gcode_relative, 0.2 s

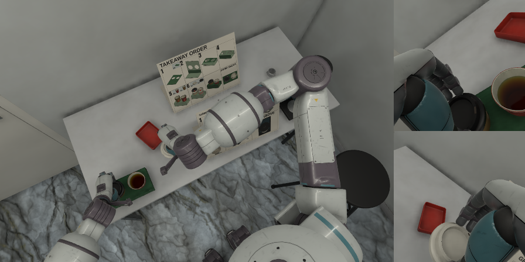R 611 -37 1072, -1 0 -100, 100 -9 -1, 63, tips 21 16 153, 29 100 154, 6 101 155. L 656 258 902, 0 1 -100, -97 23 0, 63, tips 21 -17 153, 30 -98 154, 6 -102 155. Base. Camera 326 70 2030, 27 -22 -94, -61 -79 1

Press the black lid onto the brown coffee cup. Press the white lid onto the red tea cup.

T1 G91 G1 X0.0 Y0.0 Z0.0 A0.0 B0.0 C0.0 S48.5
T2 G91 G1 X0.5 Y0.9 Z-1.0 A0.0 B0.0 C0.0 S48.3
